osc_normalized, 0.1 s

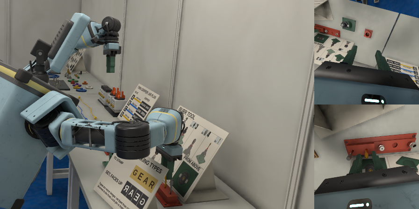R 438 -428 87, 0 0 -100, 18 98 0, 30. L 500 88 391, -5 -16 -99, 31 94 -16, 55. Camera -438 -1363 634, 63 74 -22, 77 -63 9

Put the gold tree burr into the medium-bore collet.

[0.000, 0.002, -0.024, 0.000, 0.000, 0.000, 0.46, 0.000, 0.000, 0.000, 0.000, 0.000, 0.000, 0.00]
